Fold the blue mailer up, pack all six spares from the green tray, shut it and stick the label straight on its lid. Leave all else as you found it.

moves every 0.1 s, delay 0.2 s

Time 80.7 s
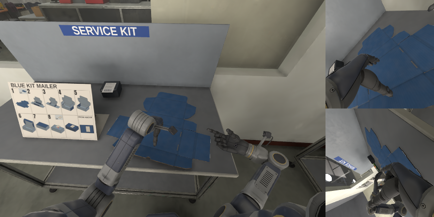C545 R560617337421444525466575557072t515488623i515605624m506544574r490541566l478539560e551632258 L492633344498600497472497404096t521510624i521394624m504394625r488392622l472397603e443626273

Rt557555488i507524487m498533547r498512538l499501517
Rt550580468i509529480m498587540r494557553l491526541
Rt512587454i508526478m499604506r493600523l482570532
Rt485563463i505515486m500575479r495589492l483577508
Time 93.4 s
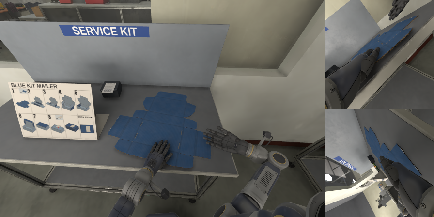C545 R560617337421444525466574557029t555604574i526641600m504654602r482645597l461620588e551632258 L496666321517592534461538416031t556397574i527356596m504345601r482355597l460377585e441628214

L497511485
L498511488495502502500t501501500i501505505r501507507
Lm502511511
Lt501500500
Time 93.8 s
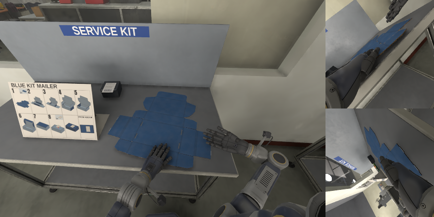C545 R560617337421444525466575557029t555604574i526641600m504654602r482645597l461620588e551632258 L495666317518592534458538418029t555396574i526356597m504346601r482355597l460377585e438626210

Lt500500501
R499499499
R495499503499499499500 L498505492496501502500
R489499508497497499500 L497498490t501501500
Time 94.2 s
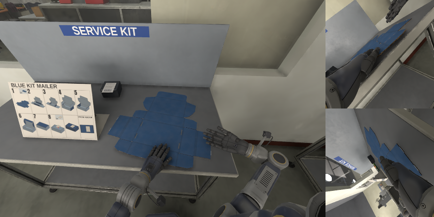C545 R560617337421444525466575557029t555604574i526641600m504654602r482645597l461620588e551632258 L495666317518592534458538418029t556396574i527357597m504346601r483355598l460377585e438626210

R483498513494495499500 L497492488495501502500i501503504
R478498516493493498500 L496487486495502503500t501500500
R475498518492492498500 L495486483496503503500i500499499
R474499519491492498500 L493486481497503502500t499499500i499497496m500503502r499495495
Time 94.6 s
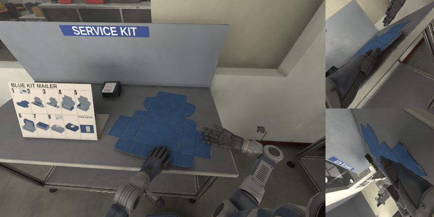C545 R555617342418447524464578550029t555604574i526641600m504654602r482645597l461620588e551632260 L494663313517594531456535417025t556397574i528360601m505352608r483361603l460377586e437625208

R472499520491491497500 L491489479498504501500m499500500r499494494
R472499521491491497500 L489491477499505500500m499494494
R473500519491493498500 L489492476499504500500t501501500i500499499m499492492r500498497
R475501515493495498500 L490492476499504501500t501501500m499492492r500499499
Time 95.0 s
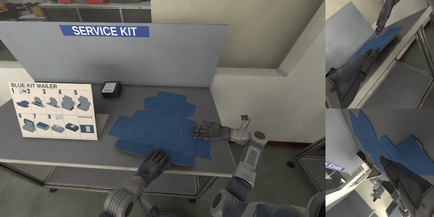C545 R543617351414453519461585534028t555604574i526641600m504654602r482645597l461620588e552630268 L491657305516595526451531419024t556396574i527358598m505356611r483357599l460377586e434621203

R477504510494497498500 L491495478499504501500t499500500
R480506507495500499500 L491499480499503501500t499500500m500498498
R480507506496501499500 L492504483499503501500
R481508506496501499500 L494508487499503500500
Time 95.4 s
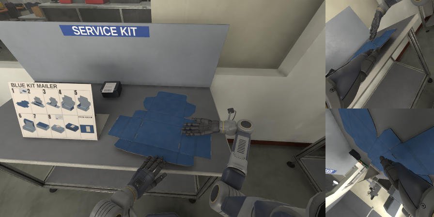C545 R532618357412457518461589522028t555604574i526641600m504654602r482645597l461620588e552628274 L486655295517596524446529421030t556396574i527357597m504347602r482355597l460377586e427614195

R482507506497501499500 L495511489499502500500
R484506505497501499500 L496510490499501501500
R487505503497501500500 L497508492499501501500
R490504502498500500500 L498507494
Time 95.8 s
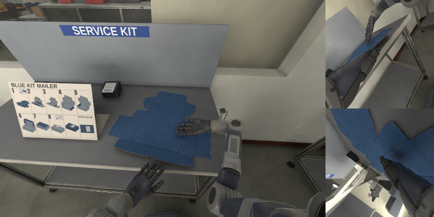C545 R524622361411459521462591518028t555604574i526641600m504654602r482645597l461620588e550628273 L484658289517596522443528423030t555396574i527357597m504347602r482355598l460377586e421609192

R495502501 L498504496
hold
hold
hold
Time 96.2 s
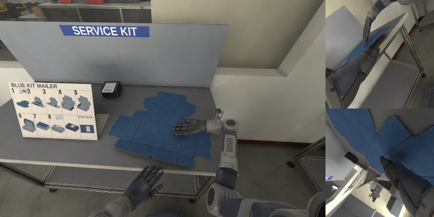C545 R521623362411460522462591515028t555604574i526641600m504654602r482645597l461620588e549628273 L483661287517596521442527423030t555396574i527357597m504347602r482355598l460377586e419607191

hold
L501500499
L502500499
R501499499
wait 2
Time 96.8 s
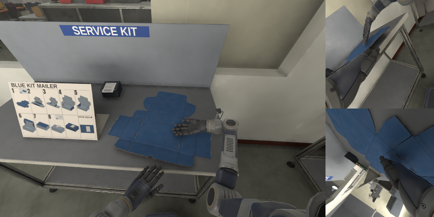C545 R521623362411460522462591516028t555604574i526641600m504654602r482645597l461620588e549628273 L483661287517596521442527423030t555396574i527357597m504347602r482355598l460377586e419607191

hold
R500501499
R500503499
R500505499
R500506499
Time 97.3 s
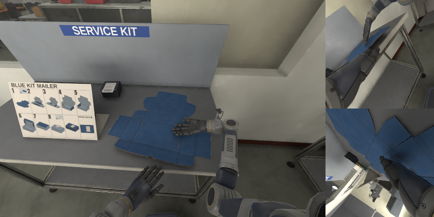C545 R521624362411460522462591516028t555604574i526641600m504654602r482645597l461620588e549628273 L483661287517596521442527423030t555396574i527357597m504347602r482355598l460377586e419608191

R500507499m500497503
R500507499m501502497
R499505499
R499504499m501506493r501500501
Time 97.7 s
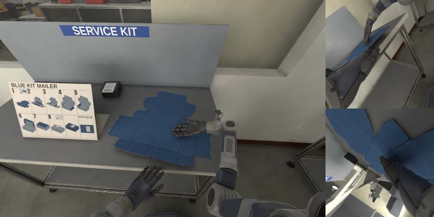C545 R521626362411460522462591516026t555604574i526641600m504649607r482644598l461620588e549628273 L483661287517596521442527423030t555396574i527357597m504347602r482355598l460377586e419607191

R499504499m501507492
R499505499m500508491r500501499
R499505499m500509490r500503497
R499505499m500510489
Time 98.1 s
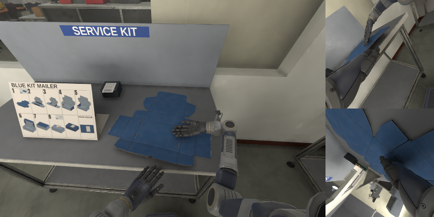C545 R521627362411459522462591516025t555604574i526641600m504647608r483642600l461620588e549628273 L483661288517596521442527423030t555396574i527357597m504347602r482355598l460377586e419608192

R499506499m500510487r500504496
Rm500511486r500505494
Rm500512485r500506492
Rm500512487r500505494
Rm500512486r500505493
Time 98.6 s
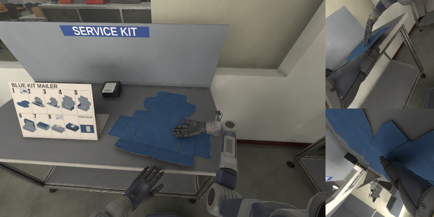C545 R521627362412459522462591516025t555604574i526641600m504647608r482642601l461620588e549629273 L483661288517596522442527423030t555396574i527357597m504347602r482355598l460377586e419608192

Rm501512485
Rm501513484r500505493
R499507499m501514483r500505492
R499509499r500506491
Rm500515482r500505491
R498510499m500515481r500506490
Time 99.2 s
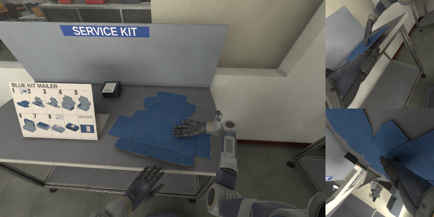C545 R521627362412459522461591516026t555604574i526641600m504648607r483643600l461621588e549629273 L483661288517596522442527423030t555396574i527357597m504347602r482355598l460377586e419608192

Rm500516479
R498511500r500507491
Rm500517477r499508489
R498511499499500498500r499509489
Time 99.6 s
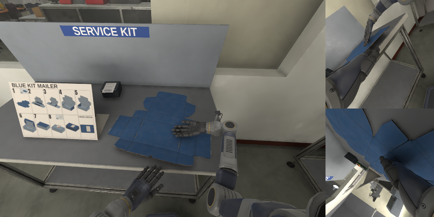C545 R521627363412458522461591516026t555604574i526641600m504648608r483642598l460621588e549629274 L483661288516596522442527423030t555396574i527357597m504347602r482355598l460377586e419608192

Rm501518476
Rm501517475r499510488
R499512499m501517475r500506493
Rr499508490l500499501 L500500502
Rm501518473r499508491l500502497 L502501504
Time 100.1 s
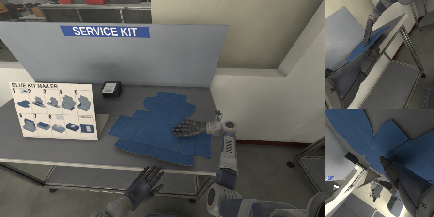C545 R521626363412458523461591517026t555604574i526641600m504649607r483644597l460621588e549629274 L483661288517596522442527423030t555396574i527357597m504347602r482355598l460377586e419608192

Rm501518472 L505502505
R499511500r499506493 L507503506501500499500
Rm500519470r499505493 L508503508
Rm501520468r499505493 L510502508
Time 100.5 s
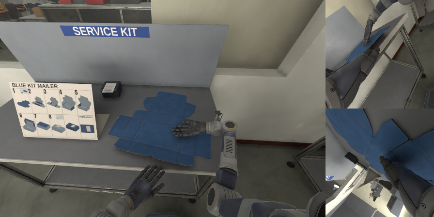C545 R521626363412458522461590516026t555604574i526641600m505649606r483644598l461620589e549629274 L484661289517596522442527423030t555396574i527357597m504347602r482355598l460377586e421609193

L510501509
Rm501520467r500504495 L509502511
R499512499 L508501512
R499512499m501520467 L507500511
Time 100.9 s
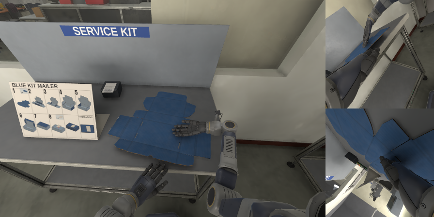C545 R521626363412458522461590516027t555604574i526641600m504650605r482645596l461621588e549628274 L488662292517596523442528423030t555396574i527357597m504347602r482355598l460377586e424613195

Rm501519468 L507497509499500501500
Rr499504495 L506492507497498502500
Rm501520466 L503488507496497502500
R499511499m501520467 L501486507496497502500
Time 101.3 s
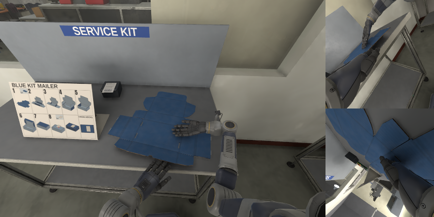C545 R521626363412457522460590517027t555604574i526641600m504650605r482645596l461621588e549629274 L492662296517596522442528423030t555396574i527357597m504347602r482355598l460377586e428617199

Rm501520466r499503497 L502485507496498503500
Rm501519467 L502486509496498503500
Rm501519466 L502487510496498502500r500499499
Rm501519468r499503496 L503487511497498502500
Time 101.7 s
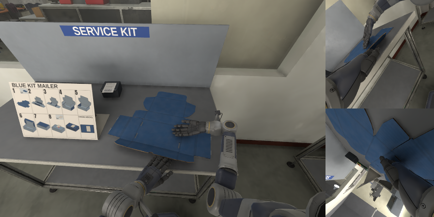C545 R521626363412457522460590517027t555604574i527642600m504651604r482646596l461621588e549629274 L493656298512598517444521420030t555396574i527357597m505347602r483356598l460377586e433621203

R500512499 L503487512497497502500m499499499
Rm502520468 L504488513496497502500
R500512499m502519470 L504489514496497503500m498498498r499498497
Rm502518471 L505491514496497503500m498497497r498498497
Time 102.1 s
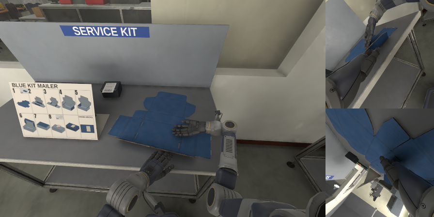C545 R521626363412457522460590517027t555604574i527642600m504651603r482646596l461621588e549629274 L494650302508599512447514417029t555396574i527357597m506348604r483356599l460377586e437626212

Rr499502497 L505493515496497502500m498496496
Rl500499501 L505496517495497502500m497496496
Rr499501498l499502497 L505498517495496502500m497497496
Rm501518470 L505501516495496503500m496497496r501501501
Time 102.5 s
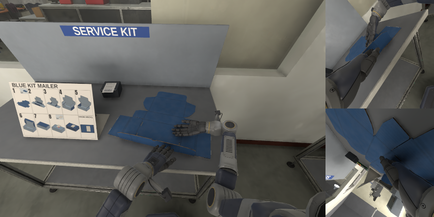C545 R521626363412457522460590517028t555604574i527642599m504651604r482646596l461621588e549629274 L496646307503600506449507414028t555396574i527357597m506349605r482355597l460377586e440631226

Rr499501499 L504503515495497503500m495496495
Rm501519468 L503504512495497502500m495495494
Rm501519469 L502503508496497501500m494495493
Rr500501499
